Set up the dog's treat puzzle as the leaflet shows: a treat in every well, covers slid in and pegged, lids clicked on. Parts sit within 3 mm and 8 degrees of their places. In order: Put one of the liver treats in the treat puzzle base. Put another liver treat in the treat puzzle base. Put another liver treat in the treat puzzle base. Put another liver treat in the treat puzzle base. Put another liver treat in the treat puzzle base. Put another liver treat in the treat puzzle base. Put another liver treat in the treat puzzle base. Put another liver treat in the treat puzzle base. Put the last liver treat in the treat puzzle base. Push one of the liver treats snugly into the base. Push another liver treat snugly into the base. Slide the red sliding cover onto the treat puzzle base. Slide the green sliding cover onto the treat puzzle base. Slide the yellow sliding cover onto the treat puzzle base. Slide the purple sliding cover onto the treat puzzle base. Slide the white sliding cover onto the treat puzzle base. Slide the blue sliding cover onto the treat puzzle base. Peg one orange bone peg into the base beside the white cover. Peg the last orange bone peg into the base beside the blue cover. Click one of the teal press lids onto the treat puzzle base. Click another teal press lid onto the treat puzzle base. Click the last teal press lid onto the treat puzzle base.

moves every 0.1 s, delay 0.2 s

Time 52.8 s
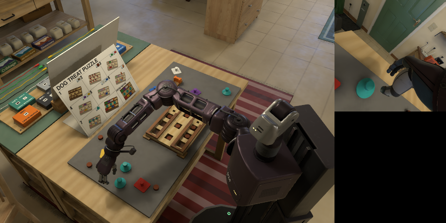C547 R443755397500600501444501417036t512515605i520563605m505563605r491534556l482532550e500697461

hold
hold
hold
hold
hold
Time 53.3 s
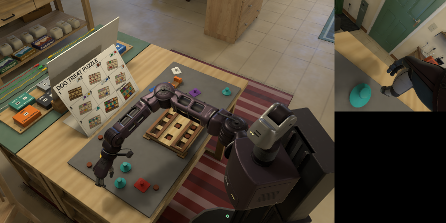C547 R441755395500600501444500417036t512515605i520563605m505563605r491534556l482532550e498697458

hold
R494497505500502500500t500498500i500502500m500502500
R490493510500506500500t500496500i500504500m500504500
R482492519500511500500t500497500
R476496526500515500500
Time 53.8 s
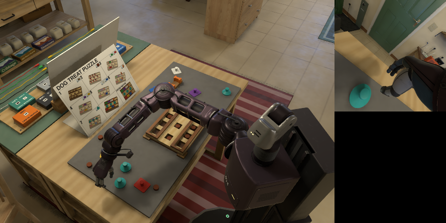C547 R441755395500600501444501417036t512515605i520564605m506564605r491534556l482532550e498697458

R471500532500518500500
R470502533500519500500
R469502534500519500500
R467502535500519500500
R467506535500519500500e497495497
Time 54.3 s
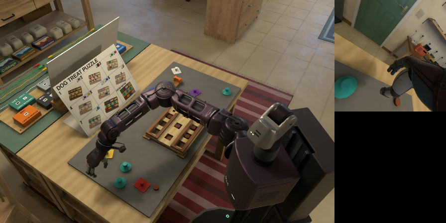C547 R431752406500600501425500433043t512512605i520567605m506567605r491534556l482532550e499696459

R467512532500518500500e497497495
R472520526500517500500e494500493
R478527519500516500500
R486527511501513500500
R491523506501509501500
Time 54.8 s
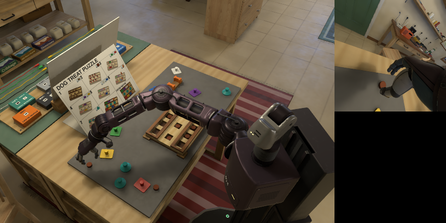C547 R418755421500600500409500459043t512512605i520567605m506567605r491534556l482532550e496698455

R494515503
R495508502500501500500
hold
hold
hold
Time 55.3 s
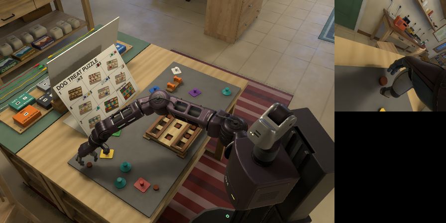C547 R416764423499600500404500472043t512512605i520567605m506567605r491534556l482532550e494701452

R495507502
R495512502
R495515503
R494515504t500507500i500494500m500494500
R494512504t500513500i500488500m500488500
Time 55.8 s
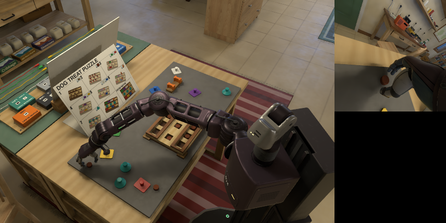C547 R416766423500600501404500472043t512512605i520567605m506567605r491534556l482532550e494702451

R495508503t500513500i500488500m500487500
Rt500504500i500496500m500496500
Rt501505498i499497499m500497498r500500499
Rt501510497i499495499m500496498r500500497l501501498
Rt501513496i499494498m499494498
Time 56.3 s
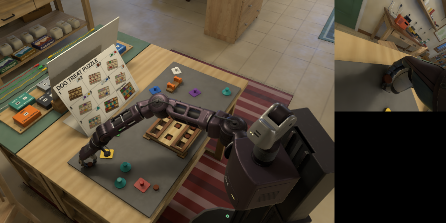C547 R416769424500600500404500472022t512522605i520557606m506557606r491534556l482532550e494705451

hold
R495501502t501512497i499493498m500494498r500500498l500500498
R497492502500498499500r500500498
R500481504500496499500r500500498l500500498
R510472510500492500500r500500498l501501498
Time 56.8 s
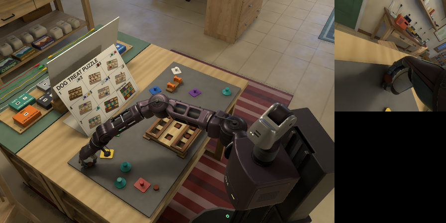C547 R416769424500600500404500472019t513524604i520556605m505555605r492534552l482533547e494705451

R521472517500490500500
R533480525499489499500r500501498l500501498
R541490529499488499500
R546499531500487499500
R547502531500487499500r500501498l500501499
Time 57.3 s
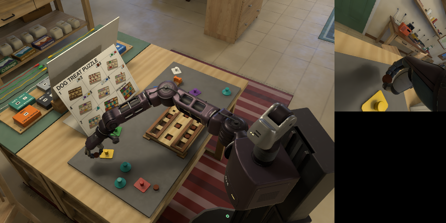C547 R426757430500600500409500459019t512524604i520556605m506555605r492534549l482534544e502698462

R547503530499487499500e551496536
R547503530499487499500
R548503530499487499500
R548503531500487499500
R548503531500487499500e558505519
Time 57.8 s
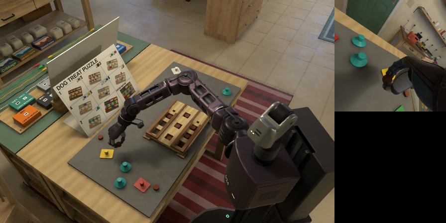C547 R450756444499600500420500440019t512524604i520556605m506555605r492535547l482535543e523698479

R548503532500487499500e559507515
R549502532499487498500e559509512
R548502532499487499500
R547504531499488499500
R542507528500489499500
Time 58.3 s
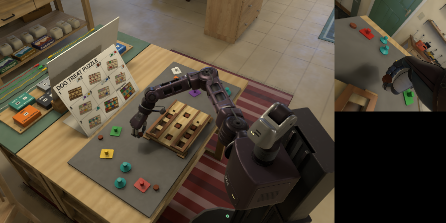C547 R474756459500600500434500425019t512524604i520556605m506555605r492535547l482535543e546700487

R529512521500492499500
R516516513500495499500
R505514506
R500509503500499499500
R499505502
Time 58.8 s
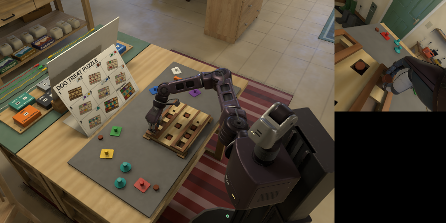C547 R490760468499600500445500417019t512524604i520556605m506555605r492535547l482535543e560702488

hold
hold
hold
R498505502
R498507502t500509498i500495499m500496499r500501500
Rt500503500i500498500m500499500
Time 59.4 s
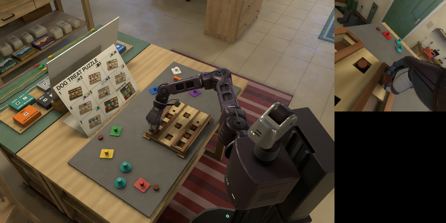C547 R490761469500600501445501416019t512524604i520556605m506555605r492535547l482535543e560702488

R498505501t500499500i500501500m500501500r500499500
Rt500497500i499503500m500503500r500499500
R498502501t500495500i500505500m500505500
R495495502500503500500t500494500i500505500m500506500r500500503l500498502
R490488501500507500500t501496500i500503500m500507500r500499503l500499502
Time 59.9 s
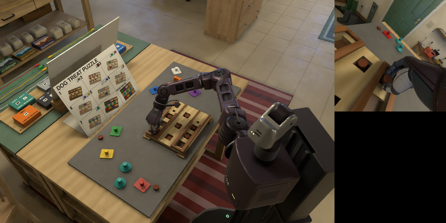C547 R490762469500600501445501416023t512521605i520558605m506556605r492535547l482535543e560702488

R476485500499512500500m500503500r500499506l500499503
R463488498499516499500t500495500i500505500m500505500
R452495498499519499500t500494500l501498503
R448500497500520500500i500504500r500500502l501498503
R447502497500521501500t500498500
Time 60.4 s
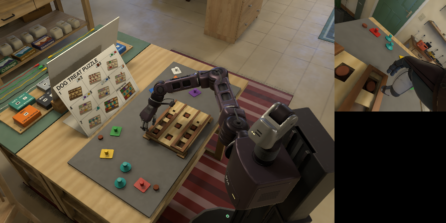C547 R480756468501600500431500427037t513515605i520564605m506565605r492534553l482534546e556701488

R448503498500521501500r500500501
R447503499500521500500l500500501
R446503499500521500500
R446503498501521500500l500501501
R446503498501521500500
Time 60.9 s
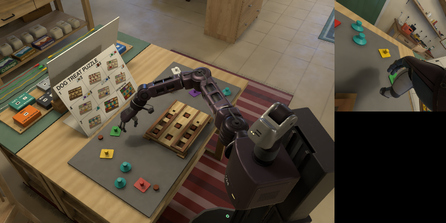C547 R454756466501600500409501458043t513512605i520567605m506567605r492534555l482532549e534699484

R446504498501521501500
R447506500500521501500
R450511500501520501500e466495479
R457517500501518500500e470495478
R469521502501514500500
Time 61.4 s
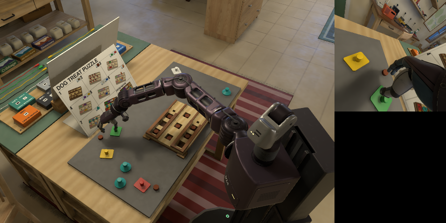C547 R432756464500600499401500488043t513512605i520567605m506567605r492534555l482533550e517700476

R481523504501510500500
R491516505
R495508504
R495503504500500500500
hold
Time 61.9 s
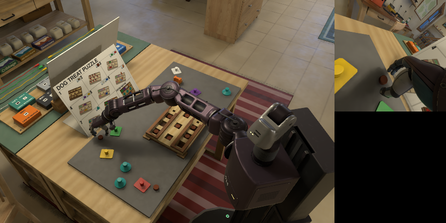C547 R423764463500600500400500506043t513512605i520567605m506567605r492534555l482533550e505702466

R495503503
R495505503
R495509503
R495513503
R495515504
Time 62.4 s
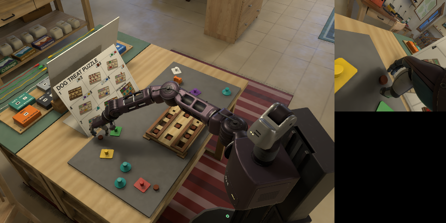C547 R422764463500600500400500506043t513512605i520567605m506567605r492534555l482533550e505702466

R495513504t500512500i500488500m500488500
R495509504
Rt500512500i500487500m500488500
Rt500504500i500494500m500495500
Rt500501500i500499500m500499500
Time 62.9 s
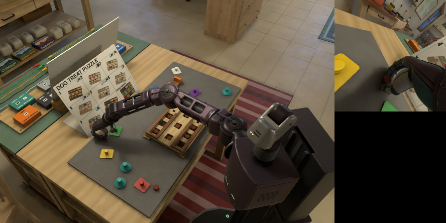C547 R422769463500600500400500506023t513521605i520556606m506557605r492534555l482533550e504704465

Rt501506498i499498499m499498499l500500499
Rt501512496i499495498m499496498r500500498l500500498
Rt502514496i499493498m500494498
R496497504500499500500m500494498r500500497l501500498
R498486504500496500500t501513497i499492498m500493498l501501498
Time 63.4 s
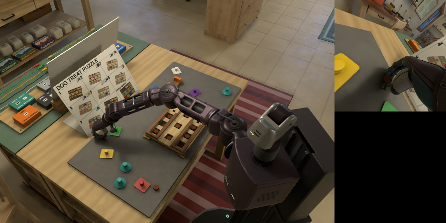C547 R422769463500600500400500506019t513523604i520555606m505555605r492534554l482533548e504704465

R506475506500491499500r500500498
R519471508500486499500r500500498l500500498
R534476511500483499500
R547487513499481500500t501514496m500494497r500500498l500500498
R553496514499481499500
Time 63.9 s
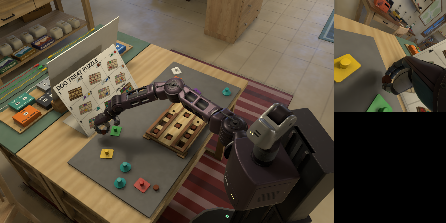C547 R428759464500600501400500493018t513523605i520554606m505554605r492534551l483533546e509701470

R556501516499481499500
R556502516499480499500r499501498l500501499
R557503516499480499500
R557503516499480499500
R557503516499480499500e561506510
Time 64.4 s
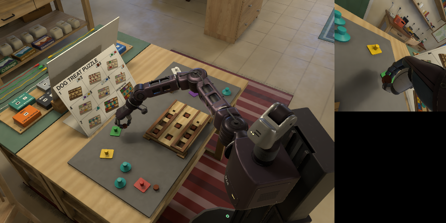C547 R455756471500600501407500462018t512523604i520554606m505554605r492534548l482534544e533699484

R557503516499480499500e561509507
R556503515499481499500e559510503
R555504516500481499500e558510499
R553505515500482499500
R544510512499484499500
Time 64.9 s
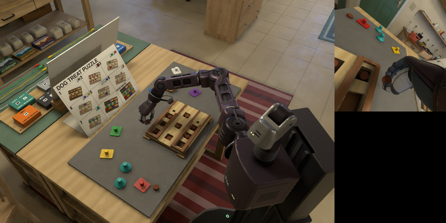C547 R483756478500600500424500435018t512523604i520554606m505554605r491534548l482535543e557701488

R528515507499489499500
R512516504499494499500
R502512502
R499507502
R498504502500500499500
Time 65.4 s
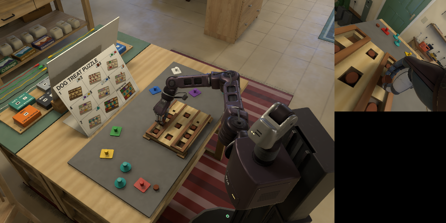C547 R498760481500600500438500422018t512523604i520554606m505554605r491534548l482535543e569705488

hold
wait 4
R499503502
hold
hold
hold
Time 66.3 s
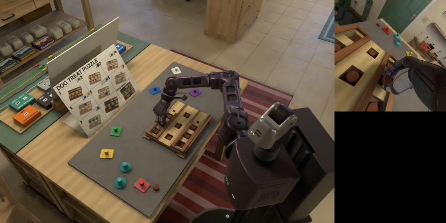C547 R498761481500600500438501422018t512523604i520554606m505554605r491534548l482535543e569705488

R498505500
R497507499t501510497i499494498m500496498r500501500
Rt500503499i500498499m500498499
R498505500t500499500i500501500m500501500r500499500
Rt500497500i500504500m500503500r500499500
R499502501t500496500i500505500m500505500
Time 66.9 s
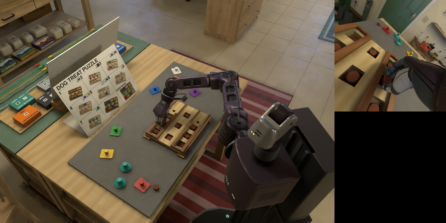C547 R498762481500600500438501422019t512522604i520554605m505554605r491535548l482535543e568705488

R498495501t500493500i500509500m500508500r500500503l500499502
R499488501t500495500i500506500m500506500r500499503l500499505
R499484501r500500506l500499504
R500484502t501500500
R499490502l500500501
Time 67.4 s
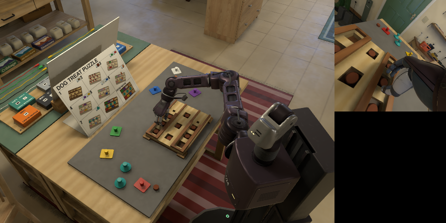C547 R498760481500600500438501422034t512516604i520563605m505562605r492534550l482534546e569704488

Rr500500502l500500501
Rl500500501
hold
Rl501500501
B501501497
B503505487
